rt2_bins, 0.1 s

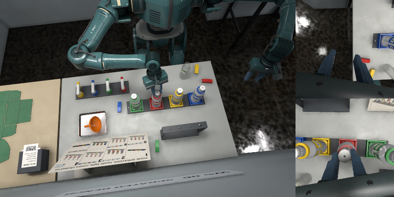R 424 -89 199, 30 8 -95, 26 -97 0, 25. L 434 374 254, 14 -4 -99, -26 -97 0, 40. Base. Camera 749 -167 1021, -34 3 -94, 13 99 -1

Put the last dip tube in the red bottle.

0 128 128 127 128 128 128 204 128 128 128 128 128 128 162 128 128 128
